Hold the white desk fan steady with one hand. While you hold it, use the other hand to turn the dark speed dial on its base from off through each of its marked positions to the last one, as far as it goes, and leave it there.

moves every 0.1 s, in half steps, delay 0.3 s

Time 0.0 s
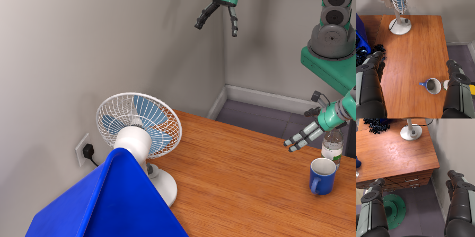C542 R511795699465571439417506555126t500425646i512574647m488574647e585711762 L563788556435569532547503588126t500575645i512426647m488426647e662711551

hold
R494504492t500506500i500494500m500494500 L488498499502496499500
R486512475498502501500t500512500i500489500m500489500 L471496498507490497500
R475520456t500511500i500489500m500489500 L448492497514482496500
R463528440496504502500t500509499i500490499m500490499 L426488497520476495500
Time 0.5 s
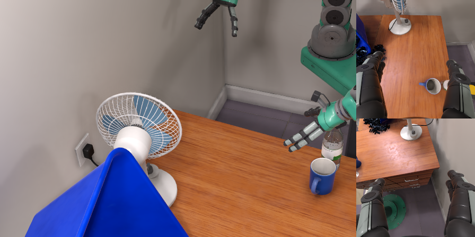C542 R511795698465571439417506555126t500426646i512572647m488572647e584711762 L563788555435569532546502589126t500575645i512426647m488426647e661710551

R457532432495504503500t500507500i500489500m500489500 L413486498523472494500
R456532428495504503500t500506500i500489500m500489500 L410486500523470494500
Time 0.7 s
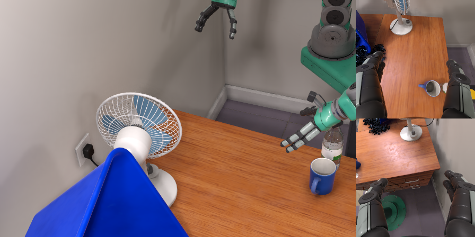C542 R508797693465571439417507556108t500437646i512562647m488562647e580712760 L556787555434569531539496592126t500575645i512426647m488426647e656710551

R456532428495506503500t500506500i500488500m500488500 L409484498522468494500
R455532426495506503500t500506500i500489500m500489500 L411486499523470494500
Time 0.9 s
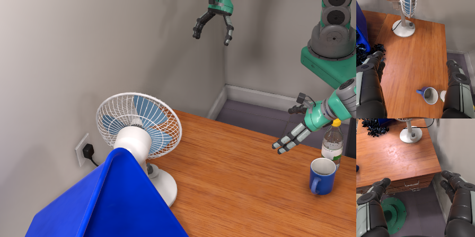C542 R503801685464569438418508556098t500441646i512556647m488556647e573715758 L547785555433568531530486594126t500575645i512426647m488426647e648709551

R457534425495506503500t500507500i500489500m500489500 L410486500523470494500
R455532426495506504500t500508500i500488500m500488500 L409484498522468496500
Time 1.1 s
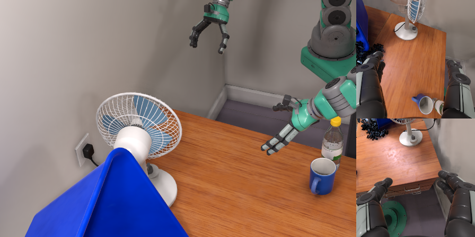C542 R500803679463568437418508557090t500443646i512551647m488551647e566718754 L539784554432567529522480596126t500575645i512426647m488426647e640708553

R458532427495506503500t500509500i500488500m500488500 L411486497522468496500
R458532427493506503500t500509500i500488500m500488500 L411486497524468495500
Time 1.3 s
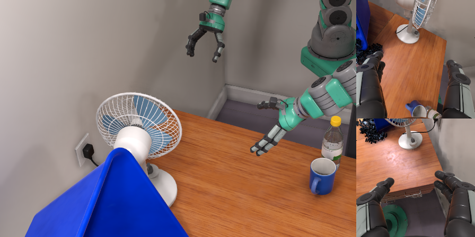C542 R495807672462567437419509558080t500447646i512544647m488544647e558721750 L530783554431567528511471595126t500575645i512426647m488426647e631707554

R458534427t500509500i500488500m500488500 L411482497523468494500
R457534425495504504500t500509500i500488500m500488500 L411484499523470494500
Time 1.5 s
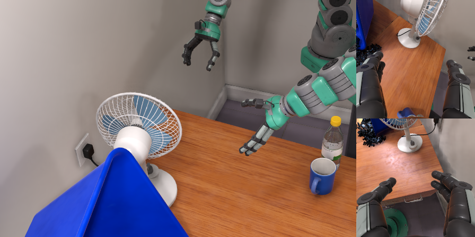C542 R489811662460566436420510560064t500454646i512535647m488535647e552725745 L518781554430566526497461592126t500575645i512426647m488426647e623707556

R457534425495506504500t500512500i500487500m500487500 L411486497524468495500
R458532427493506503500t500512500i500488500m500488500 L411488497522468496500
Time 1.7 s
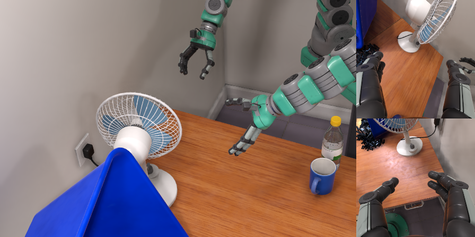C542 R486814657459564435421510560055t500458646i512530647m488530647e545729740 L511779554429566524489456589126t500575645i512426647m488426647e614707559

R456532428493506503500t500512500i500494500m500494500 L412488496522468494500
R457534425495506503500t500513500i500495500m500495500 L413490498523468494500
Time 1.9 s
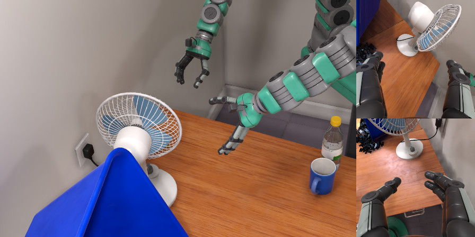C542 R481818649458563435421511561042t500464646i512523647m488523647e540734734 L502778553429566523479449583126t500575645i512426647m488426647e605708561

R457534425495506504500t500513500 L415490497524468495500
R458532427495506504500t500505498i500494498m500494498 L418498498524470495500
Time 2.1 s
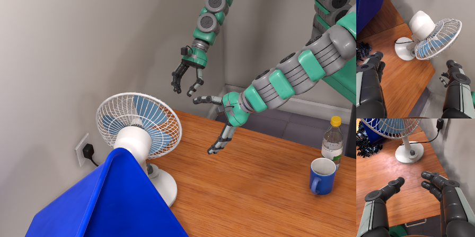C542 R476822639457561434422512562026t500473646i512517647m488517647e535739729 L491777553428567519466442574126t500575645i512426647m488426647e597709564

R468526440495504503500t500513494i500488495m500488495 L434496500519476498500
R479518464496504502500t500502499i500499499m500499499 L461504501511484499500
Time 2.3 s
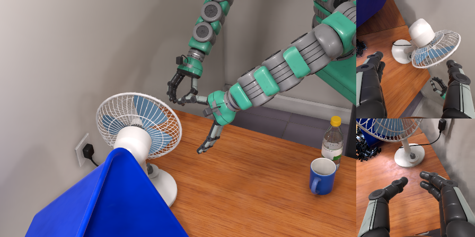C542 R472824634455560434423512563018t500479646i512515647m488515647e530744722 L484776553428567518459438567126t500575645i512426647m488426647e589712566

R490510478t500508498i500496499m500496499 L480502500507488501500
R492508482499502503500t500511497i500494498m500494498 L487504500507492501500
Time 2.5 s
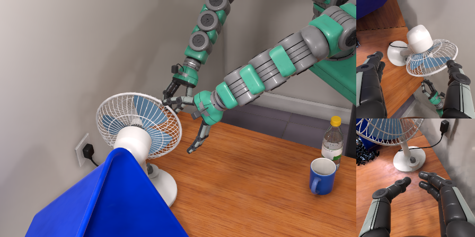C542 R468827626454559433424513564005t500486643i512508644m488508644e528748716 L475776553428567516451434557126t500575645i512426647m488426647e583715567

R491506484t500512495i500492497m500492497 L485504500504492500500
R489506485498502501500t500495503i500505502m500505502 L485506500504492498500
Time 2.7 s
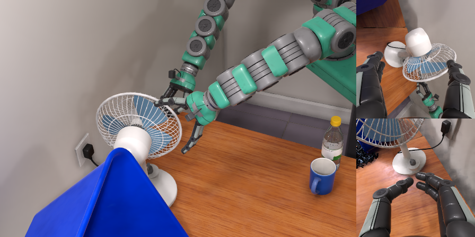C542 R467829624454558433424513564003t500489643i512509645m488509645e527750714 L474776553427567515449433554126t500575645i512426647m488426647e581716568

R489506485t500490505i500510504m500510504 L486504502505494497500
R490506483498502501500i500509503m500509503 L487504500506494499500
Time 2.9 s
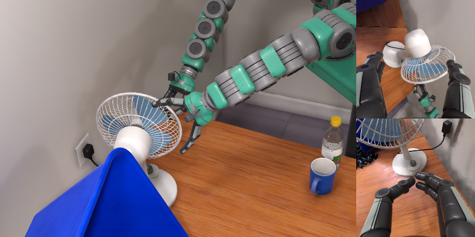C542 R466829622453558433424513564000t500495641i512504643m488504643e527752712 L472777553427567514448432551126t500575645i512426647m488426647e580717568

R492506482 L484504499504494500500
R492508482 L485506500504492500500
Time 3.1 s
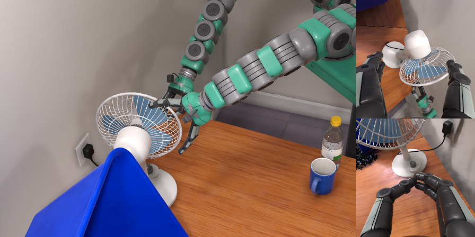C542 R465830621453558433425513565003t500489644i512509645m488509645e526753711 L471777553427567514446432550126t500575645i512426647m488426647e578717568

R492508484498502501500 L487510501506492499500
R489508485 L488510503506494499500
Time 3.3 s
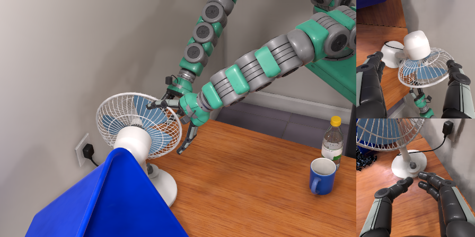C542 R464830619453557433425514565011t500486645i512513646m488513646e526754709 L470778553427567514445431547126t500575645i512426647m488426647e577719568

R489508485 L487510501505494497500
R489508485 L489510501504494498500
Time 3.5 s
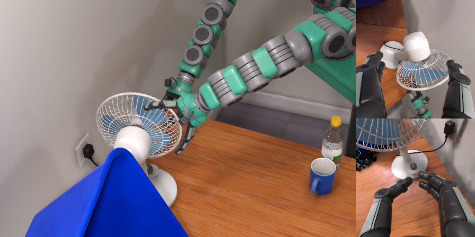C542 R463831617452557433426514565011t500485646i512514646m488514646e526755707 L468779553427567513443430543126t500575645i512426647m488426647e576719569

R490508483495500503500e487500477 L490510502504494500500
R492510482e484496474 L488510503506492499500
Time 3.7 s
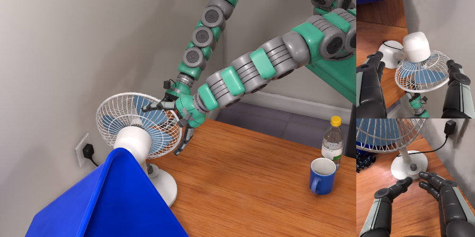C542 R461832616452558434426513566011t500485646i512514646m488514646e525755704 L467780553427568513442430541126t500575645i512426647m488426647e575721569

R492510482e480492472 L488510503505492497500
R488510484493498503500e475490470 L488512503505494497500
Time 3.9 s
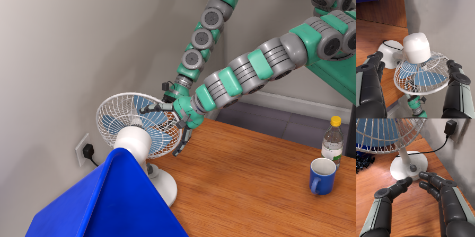C542 R460833614451558435426513566012t500485646i512514646m488514646e525755702 L465781554427567513441429538126t500575645i512426647m488426647e574722569

R483514477 L486516502508492498500
R479518468490498502500 L479520503510488498500
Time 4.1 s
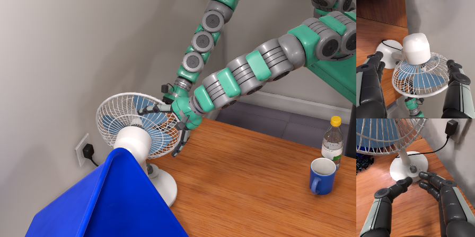C542 R460833613451558435427513567012t500485646i512514646m488514646e525756699 L464782554427568512439429536126t500575645i512426647m488426647e573723569

R491518456 L483516501508490498500
hold
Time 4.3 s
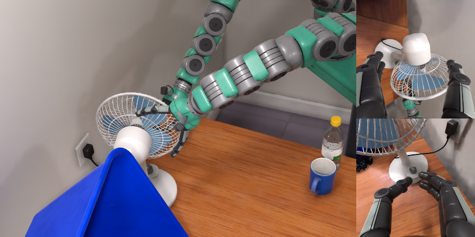C542 R458834613449557436428511568012t500485646i512514646m488514646e524755698 L463783554428568512438428532126t500575645i512426647m488426647e571724569

R513516472
hold
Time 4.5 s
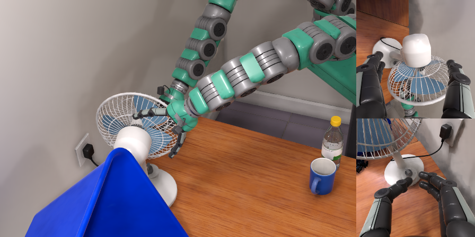C542 R455835609448555434427512567012t500485646i512514646m488514646e521754693 L461785554428568511436428527126t500575645i512426647m488426647e569726570

hold
hold
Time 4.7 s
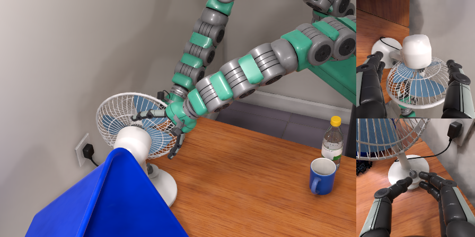C542 R457836607451555432426514566012t500485646i512514646m488514646e520754689 L461785554428568511436428527126t500575645i512426647m488426647e569726570

R493504494 L486514504
R488510488 L471528509
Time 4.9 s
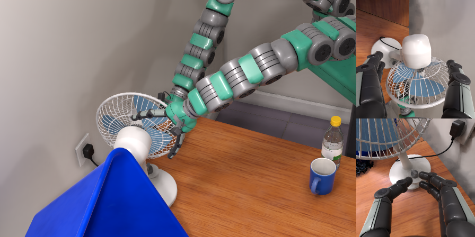C542 R457836607450555432426515566012t500485646i512514646m488514646e520754690 L461785554428568511436428527126t500575645i512426647m488426647e569726570

R484518479 L456540514
R479520474500502500500 L450544516
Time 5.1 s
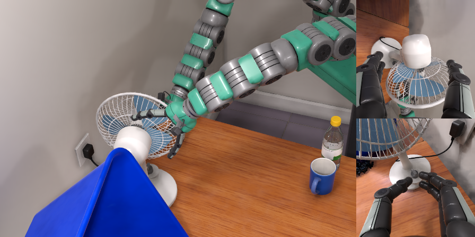C542 R456837606450555432426515566012t500485646i512514646m488514646e519754689 L459787555428568511436428527126t500575645i512426647m488426647e568727570

R479522472 L452546515498502501500
R480518476 L458536513
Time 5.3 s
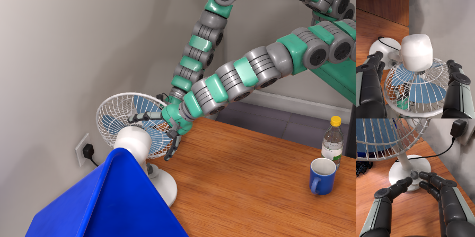C542 R455838605451555432426515566012t500485646i512514646m488514646e518754685 L456789556428568511436428527126t500575645i512426647m488426647e565732570

R482516480 L467530509
R483516482 L472526506t500497500i500503500m500503500
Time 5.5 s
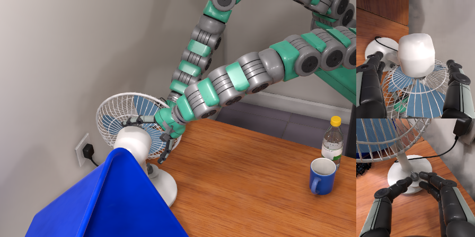C542 R453840602451555433427515566012t500485646i512514646m488514646e517756680 L451795558428569512436428528126t500575645i512426647m488426647e560738570

R485514483 L480518505501500502500t500492500i500509500m500509500
R487512482 L486512504t500488500i500512500m500512500
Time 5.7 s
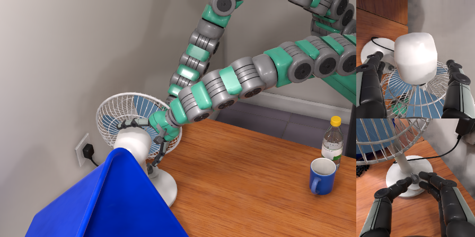C542 R450842599450555433427515566012t500485646i512514646m488514646e516757676 L446799559428569512436428528126t500575645i512426647m488426647e557743570

R488510484 L495506503t500489500i500511500m500511500
R489508485 Lt500492500i500511500m500511500
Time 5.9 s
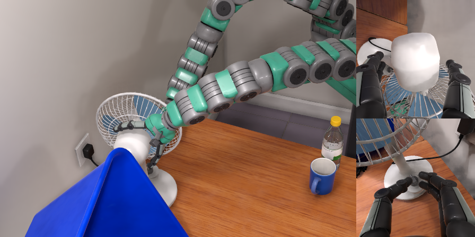C542 R449844597450555433427515566012t500485646i512514646m488514646e515758673 L444800559428568512436428528120t500569646i512432647m488432647e555746570

R491508489 Lt500494500i500509500m500509500
R491508491500502500500 Lt500495500i500504500m500504500
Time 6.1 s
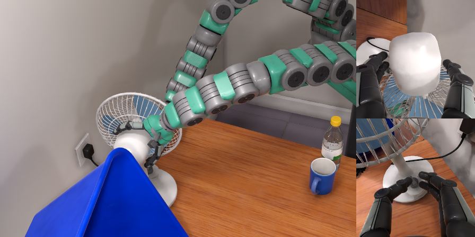C542 R448845596450555433427515566012t500485646i512514646m488514646e514759670 L444801559428568512437428528105t500562646i512439647m488439647e554747570

R494508492 Lt500497501i500503500m500503500
R495506494 Lt500486502i500514501m500514501
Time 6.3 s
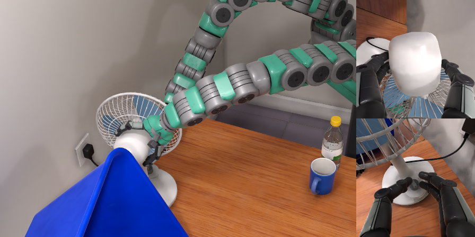C542 R447846594450555433427515566012t500485646i512514646m488514646e514760669 L444801559428568512437428528100t500560646i512443647m488443647e554747570

Lt500472501i500526500m500525500
Lt500467500i500529500m500529500
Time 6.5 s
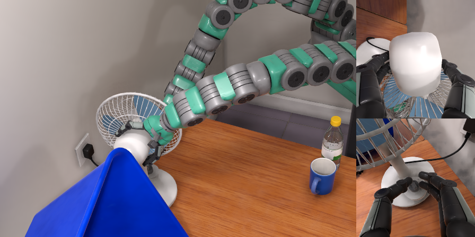C542 R446846594450555433427515567012t500485646i512514646m488514646e514761667 L444801559428568512437428528100t500559646i512443647m488443647e554747570

Lt500465498i500532498m500532498
Lt500463497
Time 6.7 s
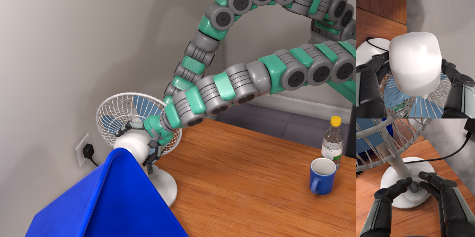C542 R446847593450555433427515567012t500485646i512514646m488514646e513761667 L444801559428568512437428528096t500558647i512444647m488445647e555747570

hold
Lt500465497i500530498m500530498
